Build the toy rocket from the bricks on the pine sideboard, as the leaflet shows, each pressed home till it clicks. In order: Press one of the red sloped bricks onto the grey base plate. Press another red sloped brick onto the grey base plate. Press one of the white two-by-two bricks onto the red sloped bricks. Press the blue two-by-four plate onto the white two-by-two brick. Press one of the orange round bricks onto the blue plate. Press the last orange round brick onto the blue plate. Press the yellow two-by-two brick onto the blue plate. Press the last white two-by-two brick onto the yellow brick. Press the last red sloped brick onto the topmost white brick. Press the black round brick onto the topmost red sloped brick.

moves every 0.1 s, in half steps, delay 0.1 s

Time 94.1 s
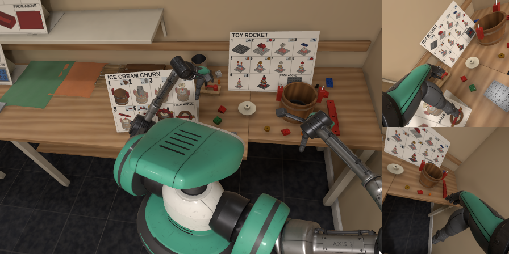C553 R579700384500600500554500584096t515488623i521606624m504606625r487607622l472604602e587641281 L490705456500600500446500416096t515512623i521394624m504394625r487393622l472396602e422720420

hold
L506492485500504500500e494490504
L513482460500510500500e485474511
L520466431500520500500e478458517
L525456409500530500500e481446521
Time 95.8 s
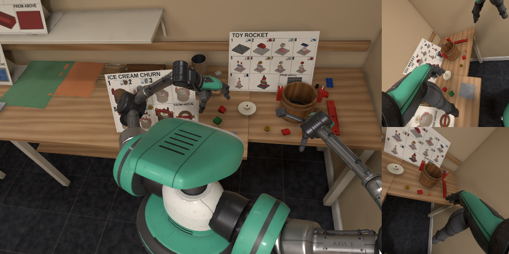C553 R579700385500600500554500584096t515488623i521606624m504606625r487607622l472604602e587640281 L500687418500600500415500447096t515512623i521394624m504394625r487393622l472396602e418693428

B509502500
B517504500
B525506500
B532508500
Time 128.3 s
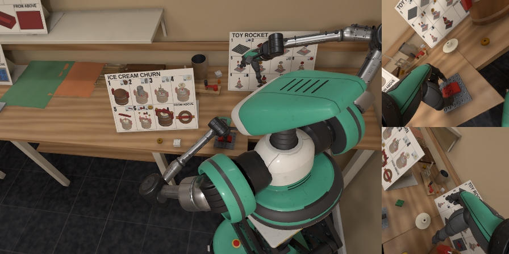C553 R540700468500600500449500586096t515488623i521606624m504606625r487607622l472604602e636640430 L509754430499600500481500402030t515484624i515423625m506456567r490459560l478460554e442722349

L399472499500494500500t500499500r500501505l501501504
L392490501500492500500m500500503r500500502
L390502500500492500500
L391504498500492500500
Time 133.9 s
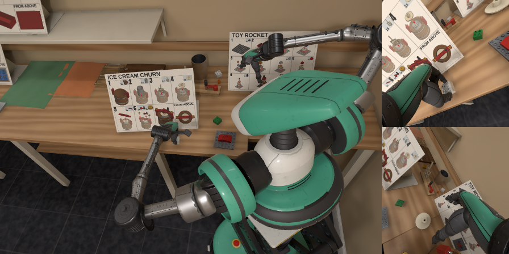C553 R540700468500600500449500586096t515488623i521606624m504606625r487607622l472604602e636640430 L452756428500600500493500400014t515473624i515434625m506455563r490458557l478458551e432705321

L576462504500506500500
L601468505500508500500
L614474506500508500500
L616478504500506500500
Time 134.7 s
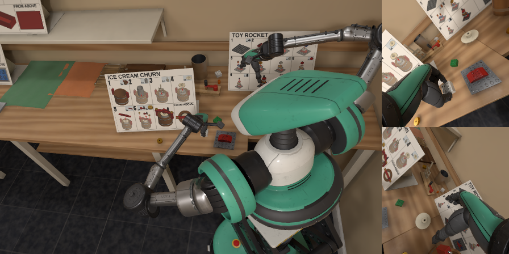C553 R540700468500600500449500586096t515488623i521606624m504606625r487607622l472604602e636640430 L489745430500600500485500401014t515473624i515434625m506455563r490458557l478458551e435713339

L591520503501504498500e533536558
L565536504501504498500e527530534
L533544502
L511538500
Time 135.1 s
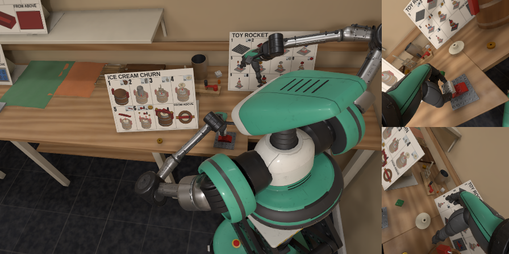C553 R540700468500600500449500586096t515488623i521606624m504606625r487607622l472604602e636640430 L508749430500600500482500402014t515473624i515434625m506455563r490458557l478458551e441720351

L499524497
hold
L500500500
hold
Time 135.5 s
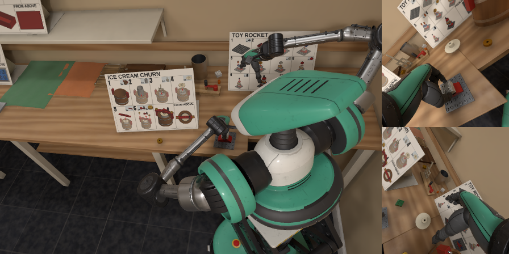C553 R540700468500600500449500586096t515488623i521606624m504606625r487607622l472604602e636640430 L510754430501600500481500402014t515473624i515434625m506455563r490458557l478458551e442722350

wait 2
L498502499
L497506501500502500500
L497510501
L499510502t506463484r500499499
L501506498
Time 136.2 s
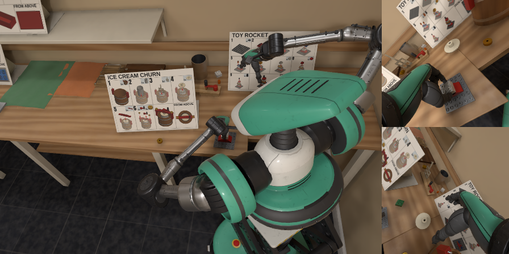C553 R540700468500600500449500586096t515488623i521606624m504606625r487607622l472604602e636640430 L509755431501600500480500402014t515473624i515434625m506455563r490458557l478458551e442722349

L503502497
L504502500
L503502503
L498502506
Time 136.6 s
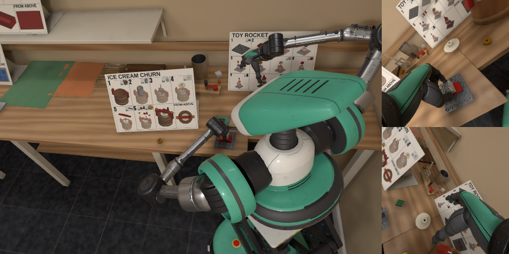C553 R540700468500600500449500586096t515488623i521606624m504606625r487607622l472604602e636640430 L510756430501600500480500402014t515473624i515434625m506455563r490457556l478458551e442722349

L494502504
L494502500
L496504494
L500504494
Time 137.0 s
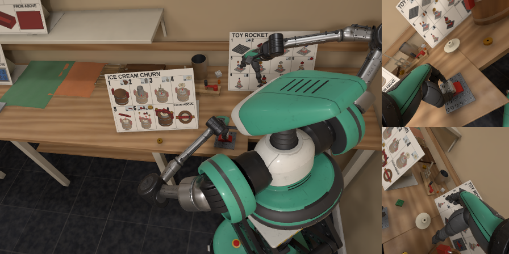C553 R540700468500600500449500586096t515488623i521606624m504606625r487607622l472604602e636640430 L509756431501600500480500402014t517473624i515434625m506455563r490457556l478458551e442722349

L504504495
L506504500
L505504504
L501504503
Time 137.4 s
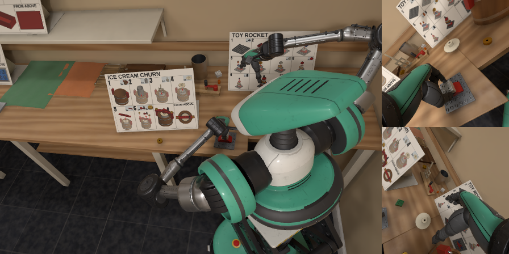C553 R540700468500600500449500586096t515488623i521606624m504606625r487607622l472604602e636640430 L509756430500600500480500402014t516473624i515434625m506455563r490457556l478458551e442722349

L498506499
L496512499
L497520497
L499524497
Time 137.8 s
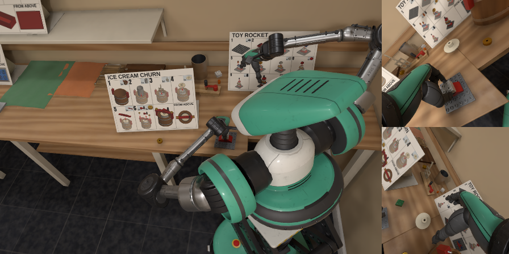C553 R540700468500600500449500586096t515488623i521606624m504606625r487607622l472604602e636640430 L510756431501600500480500402014t517473624i515434625m506455563r490457556l478458551e442722349

L498528499
L498528499
hold
L498518499
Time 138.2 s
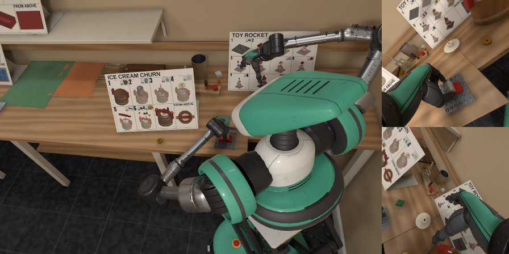C553 R540700468500600500449500586096t515488623i521606624m504606625r487607622l472604602e636640430 L510756431501600501480501402014t517473624i515434625m506455563r490457556l478458551e442723349

L498510499
L498510499
hold
L499510497
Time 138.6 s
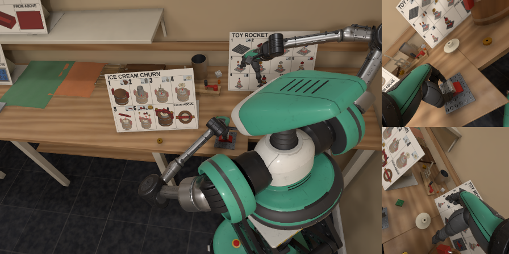C553 R540700468500600500449500586096t515488623i521606624m504606625r487607622l472604602e636640430 L510756431501600501480501402014t517474624i515434625m506455563r490457556l478458551e442723349

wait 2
L498502499
L496496499
L498492499
L498490499
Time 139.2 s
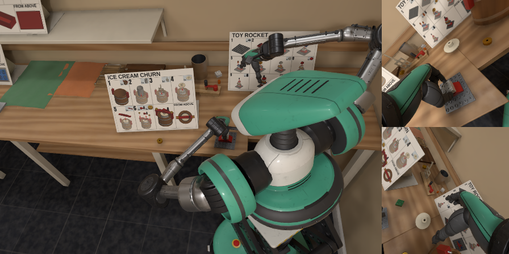C553 R540700468500600500449500586096t515488623i521606624m504606625r487607622l472604602e636640430 L509756431501600500480500402014t517474624i515434625m506455563r490457556l478458551e442722349

hold
hold
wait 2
Lt502463484
hold
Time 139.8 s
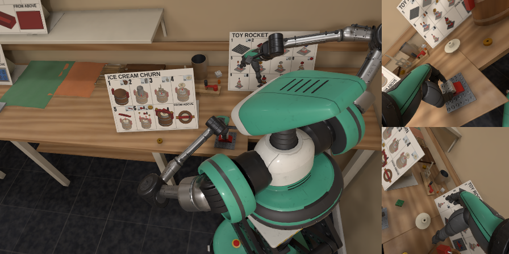C553 R540700468500600500449500586096t515488623i521606624m504606625r487607622l472604602e636640430 L509755431501600500480500402014t517474624i515434625m506455563r490457556l478458551e442722349

hold
L503502499502508501500
L503504497502514501500
L501508496
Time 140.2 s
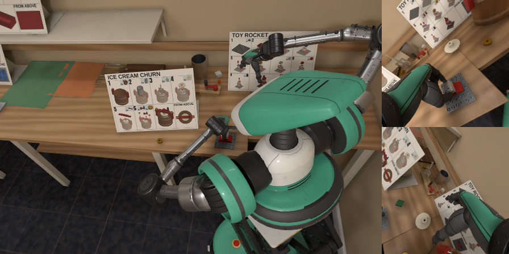C553 R540700468500600500449500586096t515488623i521606624m504606625r487607622l472604602e636640430 L509755431500600500479500402014t516473624i515434625m506455563r490457556l478458551e442722349

L501508498
L503506497
hold
L504502500
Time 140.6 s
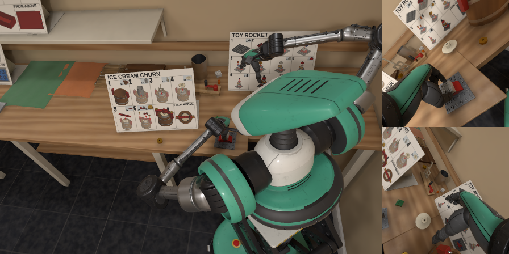C553 R540700468500600500449500586096t515488623i521606624m504606625r487607622l472604602e636640430 L510756430500600501474501403014t516473624i515434625m506455563r490457556l478458551e442722348

L502502505
L498502506
L494502504
L492502499
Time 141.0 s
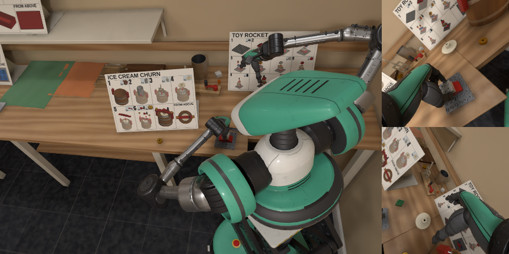C553 R540700468500600500449500586096t515488623i521606624m504606625r487607622l472604602e636640430 L510756431500600501474501403014t516473624i515434625m506455563r490457556l478458551e442722349

L496502494
L500502494
L506502496
L506502500
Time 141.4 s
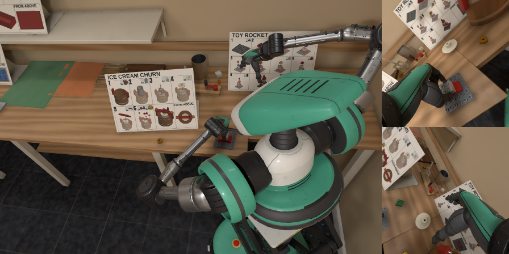C553 R540700468500600500449500586096t515488623i521606624m504606625r487607622l472604602e636640430 L509756430500600501474501403014t516473624i515434625m506455563r490457556l478458551e441722348

L505502504t505463484
hold
L499504502
L498512499
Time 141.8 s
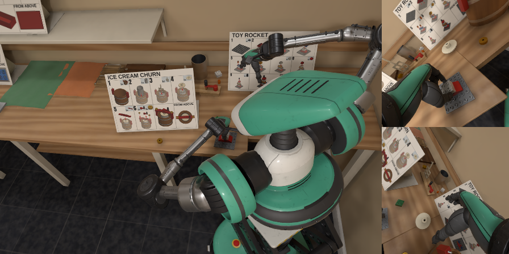C553 R540700468500600500449500586096t515488623i521606624m504606625r487607622l472604602e636640430 L510756430500600501474501403014t516474624i515434625m506455563r490457556l478458551e442722349

L499518497
L499522497
L498522499
L499520497498500499500
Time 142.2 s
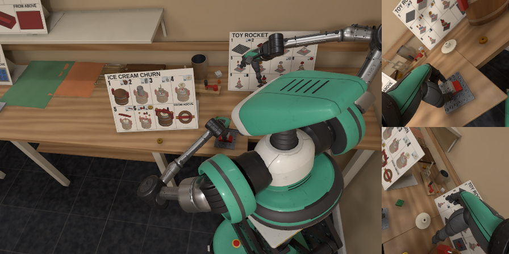C553 R540700468500600500449500586096t515488623i521606624m504606625r487607622l472604602e636640430 L510757430500600502474502403014t516474624i515434625m506455563r490457556l478458551e442723348

hold
L500512500
L500506500
L500506500
